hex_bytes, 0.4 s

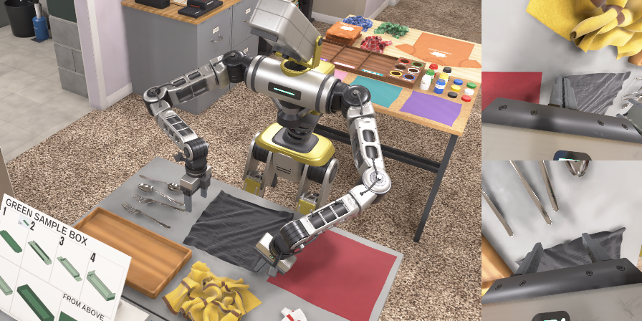R -94 1083 1232, 0 100 0, 51 0 86, 76. L 110 1111 976, -36 91 22, -78 -42 46, 2. Base. Camera 1952, 3 59 80, 100 -5 0

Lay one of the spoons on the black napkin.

AFE81C6E680C7FC8049AD8017FB800800800800FFF800800800
